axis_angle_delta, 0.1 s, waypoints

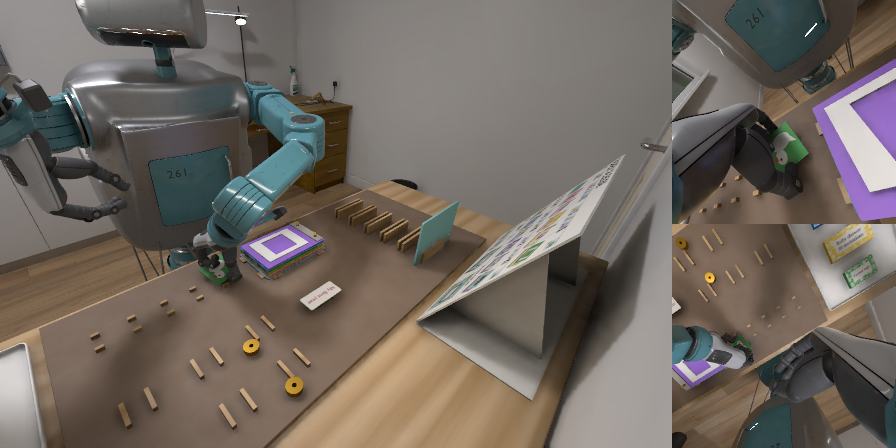R 390 -204 1011, -24 83 -50, 9 -49 -87, 12, tips 15 33 124, 21 61 125, 4 60 126. L 437 -90 812, 0 -1 -100, 96 28 0, 24, tips 15 -19 110, 16 -74 110, 6 -43 69. Base. Camera 932 -276 1230, -59 62 -52, 71 70 4

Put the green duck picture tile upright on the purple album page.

right position: 0.0 0.0 -0.1; gripper: 1.3; thumb: 0.0 0.0 0.0; index: 0.0 0.0 0.0; middle: 0.0 0.1 0.0
left position: 0.0 0.0 0.4; gripper: 1.7; thumb: 0.1 -0.7 -0.4; index: 0.1 0.5 -0.4; middle: 0.0 0.0 -0.3
base: 0.0 0.0 0.0
